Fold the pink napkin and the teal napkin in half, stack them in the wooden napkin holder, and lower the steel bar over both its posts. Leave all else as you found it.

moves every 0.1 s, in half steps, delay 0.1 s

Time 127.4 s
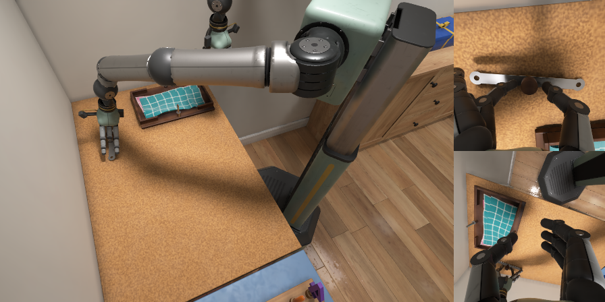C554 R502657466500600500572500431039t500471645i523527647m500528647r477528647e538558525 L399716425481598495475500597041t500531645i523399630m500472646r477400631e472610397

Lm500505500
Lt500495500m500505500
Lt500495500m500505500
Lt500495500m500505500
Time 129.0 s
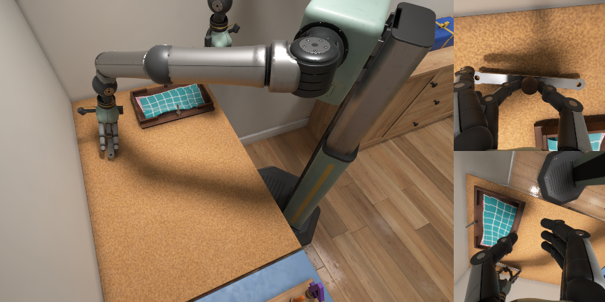C554 R503657466500600500572500431039t500471645i523527647m500528647r477528647e538558525 L399711426480598495475500597022t500521645i523410638m500481646r477411640e470605394

R518498497 L518424507i500507504r500504503
R518498497 L524426518t500487495i500507504r500503502
R518498497 L539438535500498500500i500507503r500501500
R517498498 L554452550500496500500r500498499
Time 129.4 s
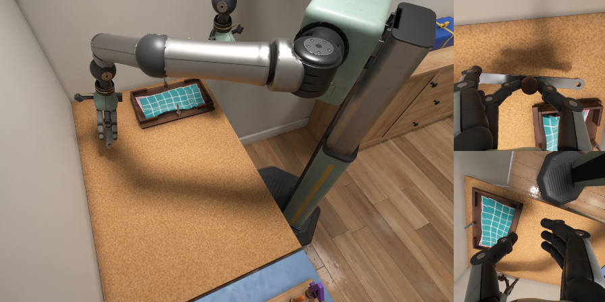C554 R506657465500600500572500431039t500471645i523527647m500528647r477528647e538558526 L402696428480598495475500597022t500521645i523418643m500481646r477413642e469594388

R517500498 L568472565498494499500
R517500498 L575488575498494499500
R515498497 L578496578500494500500
R515498497 L577498577500492500500
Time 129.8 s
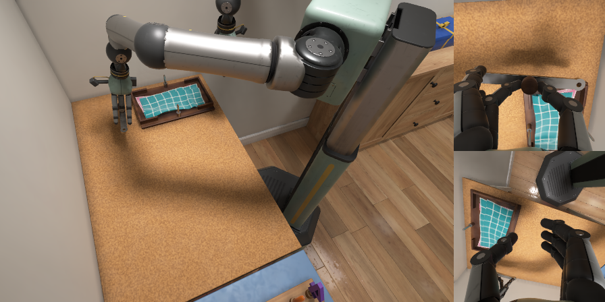C554 R509657464500600500572500431039t500471645i523527647m500528647r477528647e539558526 L415690441480598494472500596022t500521645i523423645m500481646r477414642e469589390

R514498496 L577498577500492500500
R514498496 L576498574500494500500
R515498497 L577496577500494500500
R514500499 L577496577498494499500
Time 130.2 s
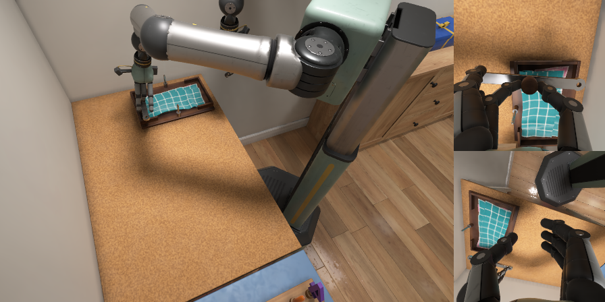C554 R511657464500600500572500431039t500471645i523527647m500528647r477528647e539558527 L431690458480598494467500594022t500521645i523423645m500481646r477413641e471590400

R514500499 L577496577500494500500
R514498496 L577498577500494500500e530492577
R513498497e500502500 L566498565500494500500e534476575
R510498498e500496500 L550496549500496500500e530482561
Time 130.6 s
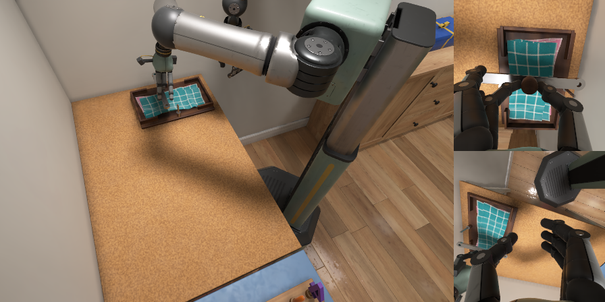C554 R514657463500600500572500431039t500471645i523527647m500528647r477528647e539558527 L447690475481598492462500593022t500521645i523423645m500481646r477413641e475591415

R507498498 L529496527
L514498509
hold
L503496500
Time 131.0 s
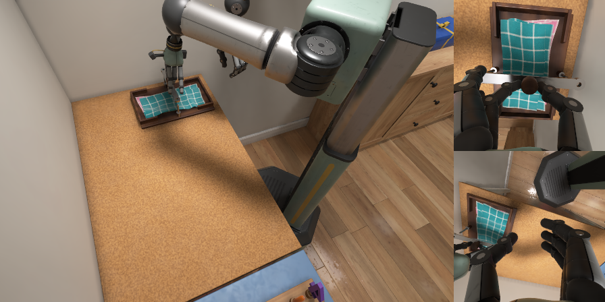C554 R515657463500600500572500431039t500471645i523527647m500528647r477528647e539558527 L453690482481598492460500592022t500521645i523423645m500481646r477413641e479588423

hold
hold
hold
L503500497500498500500
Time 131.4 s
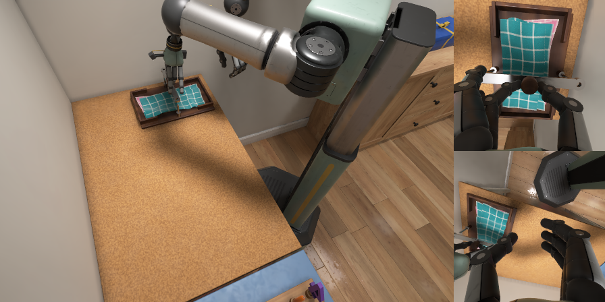C554 R515657463500600500572500431039t500471645i523527647m500528647r477528647e539558527 L454690482481598492461500592022t500521645i523423645m500481646r477413641e479588423

L501504496
L501506496
L503506497
L503506497
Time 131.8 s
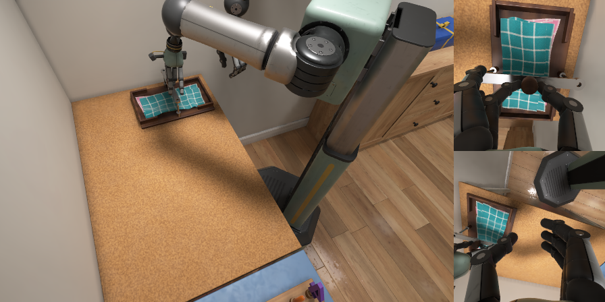C554 R515657463500600500572500431039t500471645i523527647m500528647r477528647e539558527 L453692482481598492460500592022t500521645i523423645m500481646r477413641e479589423

L503506497502498501500
L501506498
L501506498
L503506497
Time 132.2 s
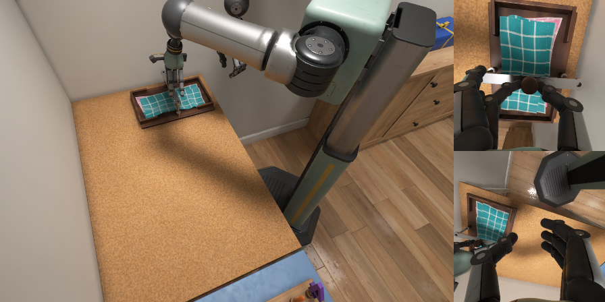C554 R515657463500600500572500431039t500471645i523527647m500528647r477528647e539558527 L454694482481598492459499591022t500521645i523423645m500481646r477413641e479590423

L503508497
L501508498
L503508500
L504508498
